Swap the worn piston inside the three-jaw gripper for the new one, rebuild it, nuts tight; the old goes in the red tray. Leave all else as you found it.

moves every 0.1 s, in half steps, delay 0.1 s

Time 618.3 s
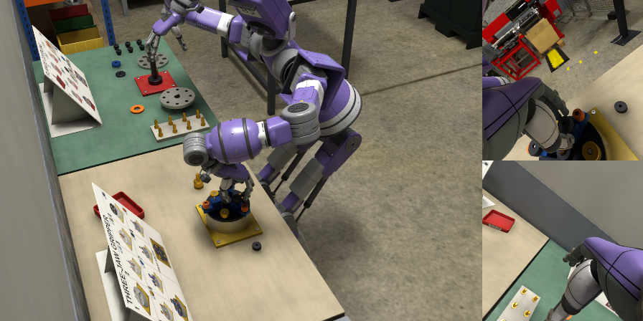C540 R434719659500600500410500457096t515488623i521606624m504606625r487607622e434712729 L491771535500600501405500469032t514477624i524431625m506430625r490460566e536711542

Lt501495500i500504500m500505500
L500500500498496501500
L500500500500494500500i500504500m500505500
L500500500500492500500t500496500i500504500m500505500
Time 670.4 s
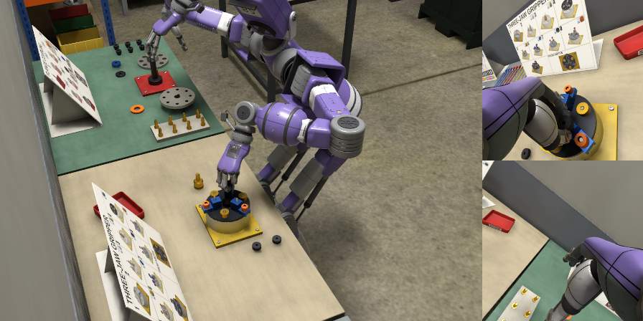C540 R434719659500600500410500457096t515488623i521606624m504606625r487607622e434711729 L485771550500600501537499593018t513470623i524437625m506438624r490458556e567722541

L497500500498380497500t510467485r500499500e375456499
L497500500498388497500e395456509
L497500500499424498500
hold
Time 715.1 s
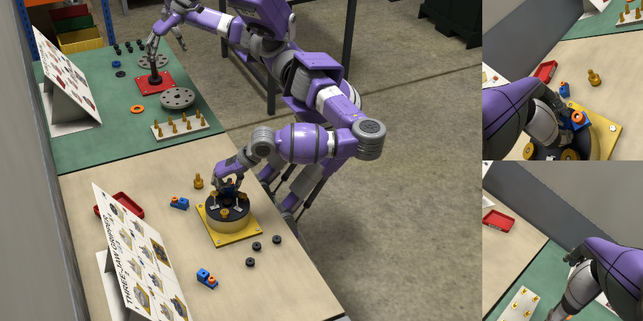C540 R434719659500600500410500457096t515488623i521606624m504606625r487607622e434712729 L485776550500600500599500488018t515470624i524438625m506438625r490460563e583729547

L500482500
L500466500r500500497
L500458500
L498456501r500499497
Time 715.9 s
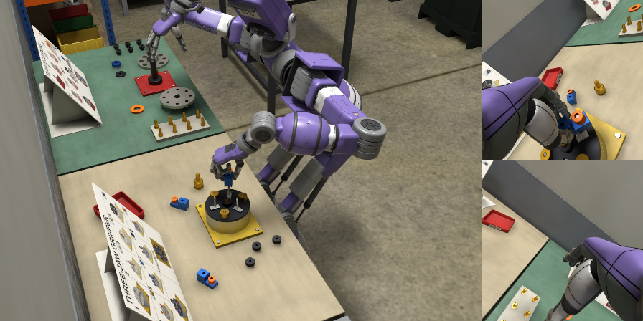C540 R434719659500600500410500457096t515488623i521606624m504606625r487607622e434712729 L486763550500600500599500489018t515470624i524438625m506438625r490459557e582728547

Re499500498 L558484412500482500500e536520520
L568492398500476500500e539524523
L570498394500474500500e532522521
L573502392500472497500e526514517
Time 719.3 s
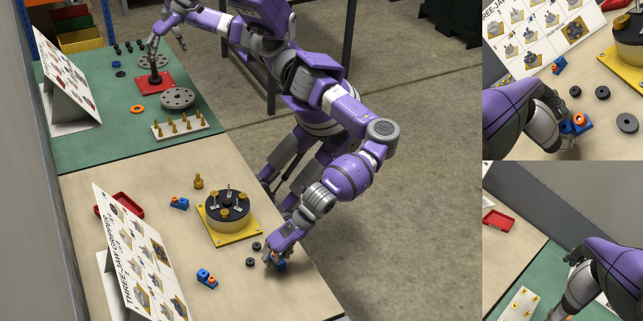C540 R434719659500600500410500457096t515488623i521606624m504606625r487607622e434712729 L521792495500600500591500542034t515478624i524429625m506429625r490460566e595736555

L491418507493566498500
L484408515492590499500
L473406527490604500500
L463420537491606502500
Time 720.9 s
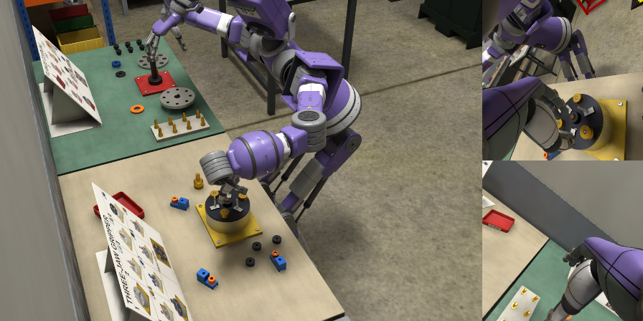C540 R433719659500600500410500457096t515488623i521606624m504606625r487607622e434712729 L483762528478597510460500408034t515478624i524429625m506429625r490460566e541717540

hold
hold
Lt500501501i500498501
Lt500508502i499490502m499509495
Lt500520501i496478501m499522478
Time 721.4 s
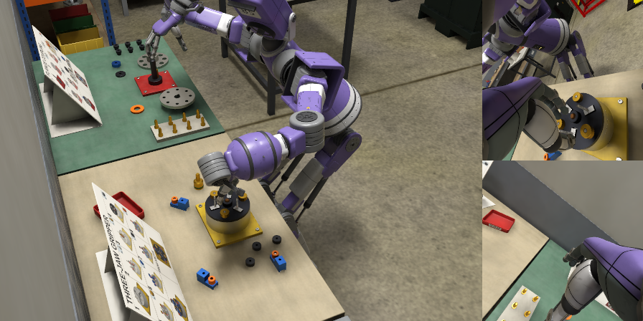C540 R434719659500600500410500457096t515488623i521606624m504606625r487607622e434712729 L483763528478597511458500409036t515479625i524427626m506429625r490460566e540717540

Lt500528499i495472498m500527459
Lt500526497i494477496m500518460
Li497487497m501505473
Li497495498m501500488
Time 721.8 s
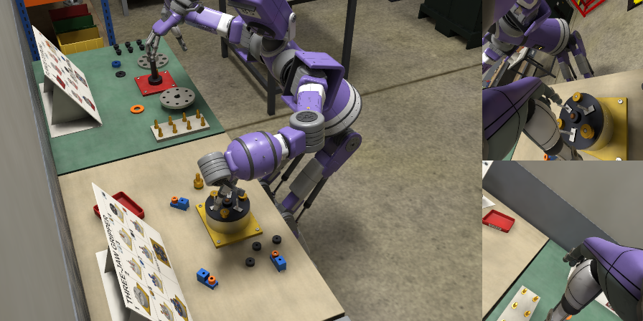C540 R434719659500600500410500457096t515488623i521606624m504606625r487607622e434712729 L483763528478597511458500409066t515508624i518397624m506457582r490460566e540717540

Li498499500
Lm500500498
hold
hold
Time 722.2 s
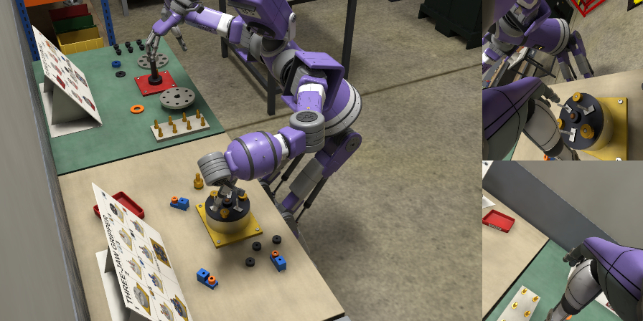C540 R434719659500600500410500457096t515488623i521606624m504606625r487607622e434712729 L483763528478597511458500409072t515512623i515394624m506457574r490460566e540717540

hold
L498510501t500492501i500503501
L498518501t500486502i500508502
L498522501t500484501i500512501
L500522500t500487500i500514500
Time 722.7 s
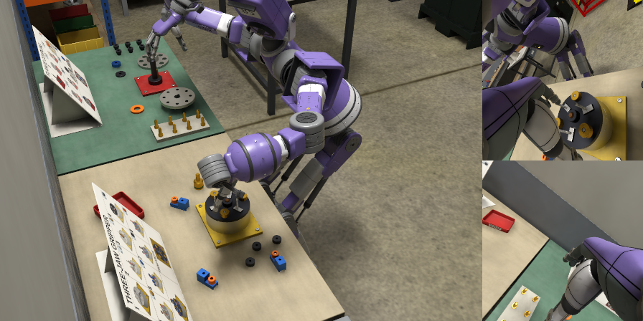C540 R434719659500600500410500457096t515488623i521606624m504606625r487607622e434712729 L483765528478597511458500409059t515502624i515400625m506457574r490460566e540717540

L500524500t500489500i500511500
L500524500t500488500i500512500
L500522503t500486500i500513500
L500522503i500512500
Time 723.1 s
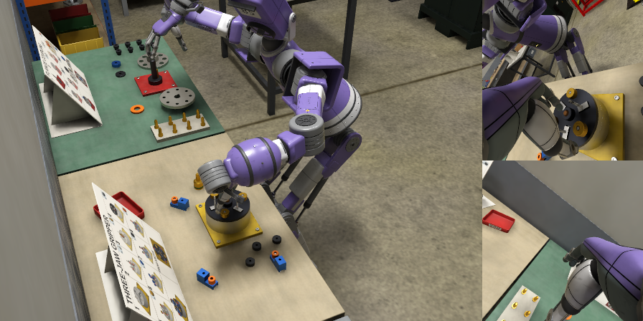C540 R434719659500600500410500457096t515488623i521606624m504606625r487607622e434712729 L483770528478597511458500409035t515487625i515417625m506457574r490460566e540719540

L500522500t500500499i500502500
L500522500t500492499i500509499m500500498r500500499
L500522500t500499500i500504500m500499500r500500501
L498522501t500498500m500500501
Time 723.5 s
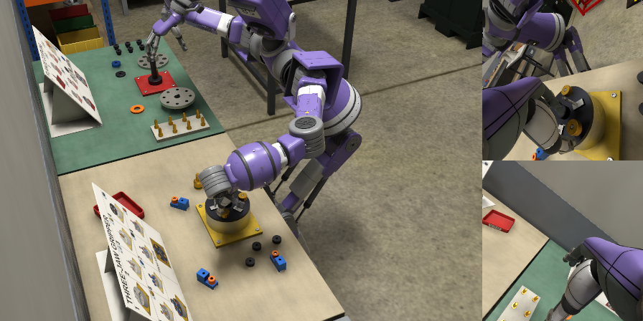C540 R434719659500600500410500457096t515488623i521606624m504606625r487607622e434712729 L483775529478597511458500409022t515478624i515427625m506457573r490460565e540721540

L500522500t500494499i500507499m500500501r499500500
L500520500t500500501i500501500r499500500
L500514500t500492499i500508499m500500499r500500499
Lt500503501i500497501m500500501r501500500
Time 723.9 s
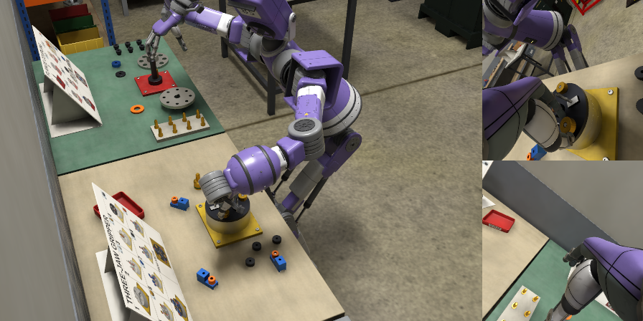C540 R434719659500600500410500457096t515488623i521606624m504606625r487607622e434712729 L483779529478597511458500409017t515475624i516431625m506457574r489460566e540723540

Lm500500501
Lt500505500
Lt500497500i500503500
L502500499t500494500i500506500
Lt500495500
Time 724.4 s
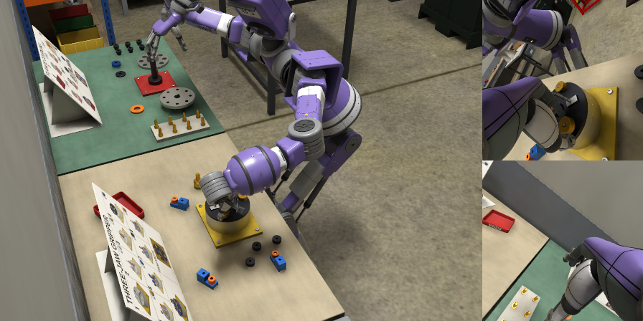C540 R434719659500600500410500457096t515488623i521606624m504606625r487607622e434712729 L483779529478597511458500409019t515477624i516430626m506457575r490460566e540723540

L502498499500498500500t500495500i500506500
L502500499500496500500t500496499i500505499m500500499
L501500502500490500500t501486496i501514495m500500497r500500498
L501500502500486500500t503477492i504523491r500500497
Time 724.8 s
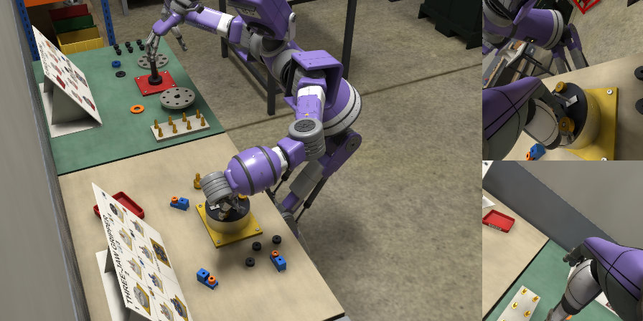C540 R434719659500600500410500457096t515488623i521606624m504606625r487607622e434712729 L483779528478597510460500409013t515473625i515434626m506457575r490460566e540723540

L501500502500478500500t503474491i504525490m500500497e524494499
L502498499500464500500t504474491m500500497r500500497
L501500502500430500500m500500497r500500497
L501500504500396500500m500500497
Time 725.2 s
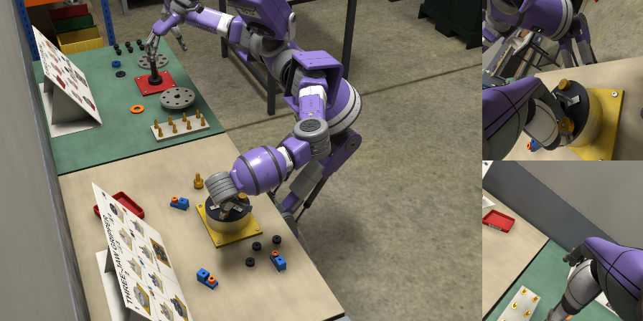C540 R434719659500600500410500457096t515488623i521606624m504606625r487607622e434712729 L483779529477597506475500403011t514472624i515436625m506456571r490460563e545723539

L501498504498380501500m500500497r500500497
L501500504500376500500
L499500506501384502500m500500497r500499497
L498498504500394503500
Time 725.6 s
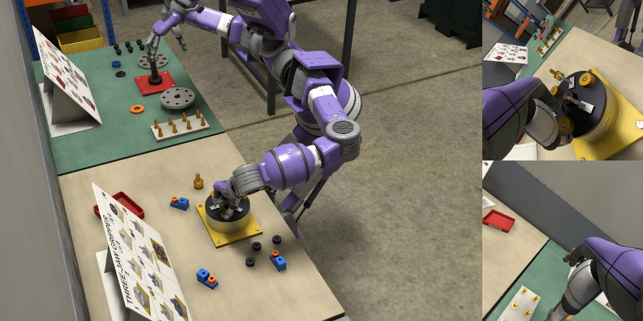C540 R434719659500600500410500457096t515488623i521606624m504606625r487607622e434712729 L483779529480597487550499414011t514472624i515436625m506456567r491460559e568726541

L498500504500404503500m500500497
L500500503500408503500m500499498r499499499
L500500503501412502500
L498500501500412500500
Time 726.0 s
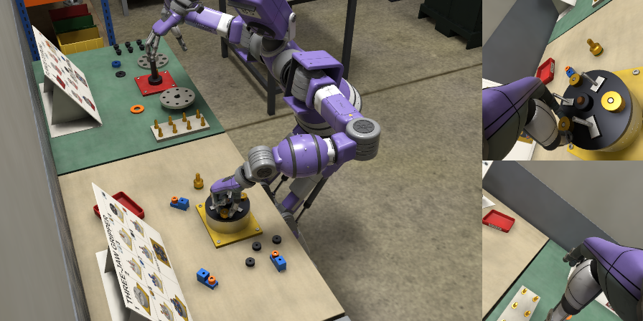C540 R434719659500600500410500457096t515488623i521606624m504606625r487607622e434712729 L482779529492597477594499466011t513471624i515436625m506456564r490458557e580728546

L498500501500412500500
L498500501498410501500
L497500500498402501500
L496500498499390498500
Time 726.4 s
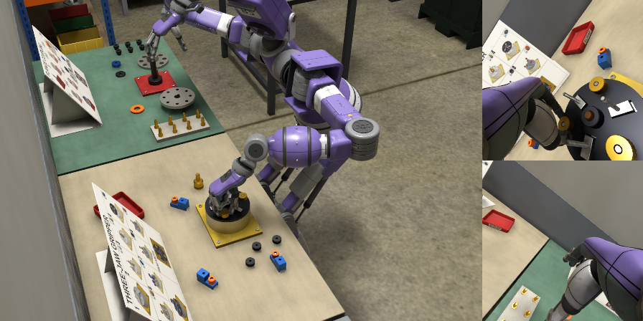C540 R434719659500600500410500457096t515488623i521606624m504606625r487607622e434712729 L482779529507597477596500528011t513471624i515435625m506455563r490458556e577728545

Re502500499 L498500497499382498500e388470474
L498500497499376498500
L498498494499372498500e370468487
L498500494499372498500
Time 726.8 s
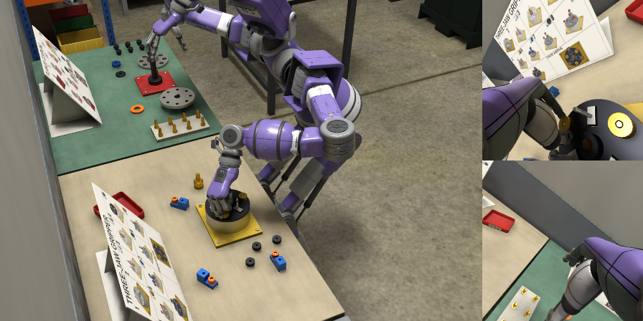C540 R434719659500600500410500457096t515488623i521606624m504606625r487607622e434712729 L482779528521597490546500589011t514471624i515436625m506455563r490458556e558723540

Re500502500 L499500496498376497500e389482508
Re500500500 L502500496499376496500e398464516
L502498496499404496500e427462517
L500498497499452498500
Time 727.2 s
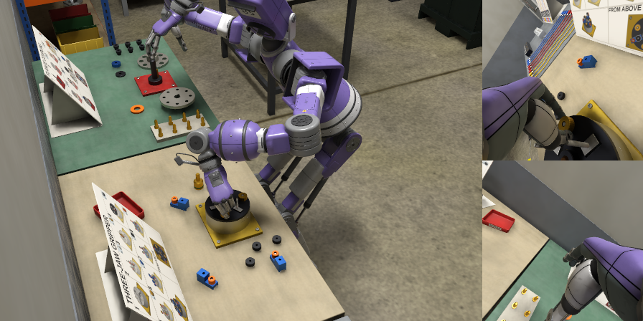C540 R434719659500600500410500457096t515488623i521606624m504606625r487607622e434712729 L482779528522597510460499592011t514471624i515436625m506455563r490458556e535718541

hold
Lt505475491m500500499r500499499
Lt505483495i503517495
Lt504489497i502511497
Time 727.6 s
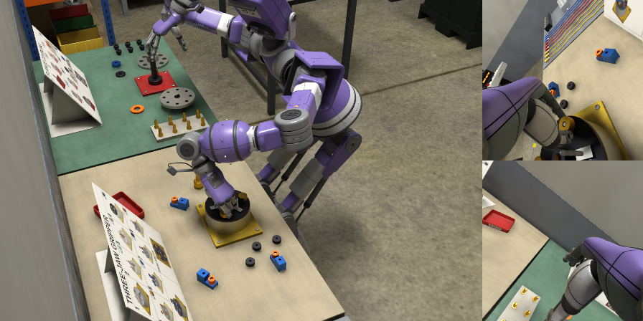C540 R434719659500600500410500457096t515488623i521606624m504606625r487607622e434712729 L482779528520597514442500581011t514471624i515436625m506455563r489458556e531716542

Lt502491498i501509498
L499500498500502500500t500497499i500503499
L497498500500508500500t499500500i500500499
L498496501500520500500t500501500i500499500
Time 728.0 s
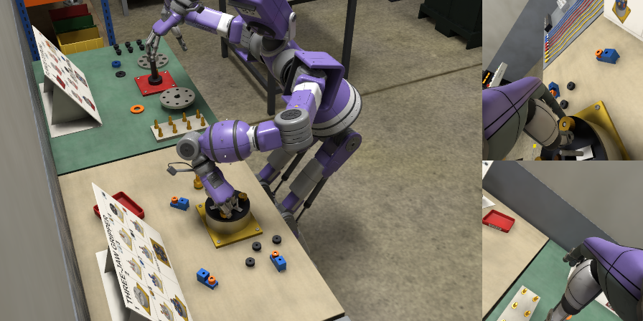C540 R434719659500600500410500457096t515488623i521606624m504606625r487607622e434712729 L482779528520597514442500582012t515472624i515435625m507455563r489457555e531716542

L498494501500536500500t500501500i500499500e519488498
L500494503500568500500t500502500i500498500
L499496506500596500500t500504500i500496500m500500503r500501502
L501498507500610500500m500501506r500501505
